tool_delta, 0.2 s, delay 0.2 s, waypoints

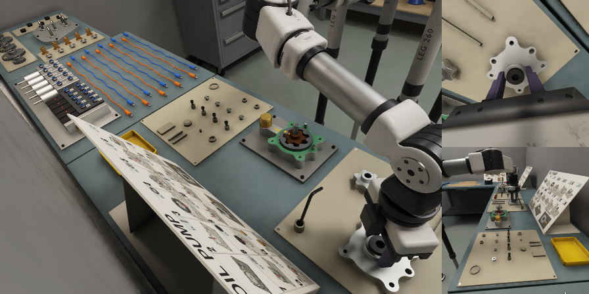R 209 496 220, 0 100 0, 2 0 -100, 43. Base. Camera 527, -9 71 70, 99 13 0

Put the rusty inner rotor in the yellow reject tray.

R500500502500500500514 B499500500
